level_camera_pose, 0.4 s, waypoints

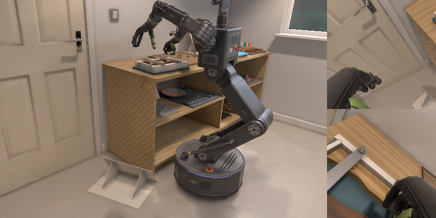R 53 323 1894, -2 100 1, -71 -2 70, 18, tips 17 23 106, 17 70 108, 6 43 74, -10 40 66, -22 39 60. L -93 197 1437, 0 100 0, 83 0 -55, 96, tips 15 12 123, 21 -106 124, 4 -106 125, -13 -107 122, -28 -104 102. Base. Camera 1254, 1 37 93, 100 -3 0
R513581723498600501429498570018t500500500i500500500m500500500r500500500l500500500 L477549609500600500583500445096t500500500i500500500m500500500r500500500l500500500 B500500500

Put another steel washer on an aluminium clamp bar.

R531582761499600501443498582018
